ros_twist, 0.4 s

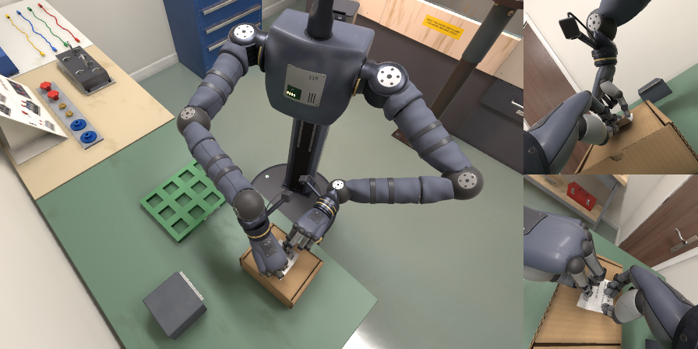R 598 121 88, -4 -6 -100, 52 85 -7, 15, tips 15 32 124, 23 60 125, 6 62 125, -10 41 67, -21 39 60. L 548 144 99, 70 -20 -69, -67 17 -73, 0, tips 15 -39 124, 25 -49 125, 7 -50 125, -10 -43 56, -22 -42 51. Base. Camera 849 200 896, -51 -24 -82, -43 90 1

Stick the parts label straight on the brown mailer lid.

right_twist: {linear: {x: -0.001, y: 0.000, z: -0.004}, angular: {x: 0.00, y: 0.00, z: 0.00}}
right_gripper: {position: 0.018}
right_thumb: {thumb_x: 0.000, thumb_y: 0.000, thumb_z: 0.000}
right_index: {index_x: 0.001, index_y: 0.003, index_z: 0.000}
right_middle: {middle_x: 0.000, middle_y: 0.000, middle_z: 0.000}
right_ring: {ring_x: 0.000, ring_y: 0.000, ring_z: 0.000}
right_little: {little_x: 0.000, little_y: 0.000, little_z: 0.000}
left_twist: {linear: {x: 0.002, y: 0.000, z: 0.003}, angular: {x: 0.01, y: 0.03, z: 0.00}}
left_gripper: {position: 0.007}
left_thumb: {thumb_x: -0.002, thumb_y: 0.032, thumb_z: 0.003}
left_index: {index_x: 0.003, index_y: -0.026, index_z: 0.002}
left_middle: {middle_x: 0.001, middle_y: -0.027, middle_z: 0.002}
left_ring: {ring_x: 0.000, ring_y: 0.000, ring_z: 0.000}
left_little: {little_x: 0.000, little_y: 0.000, little_z: 0.000}
cmd_vel: {linear: {x: 0.000, y: 0.000}, angular: {z: 0.000}}
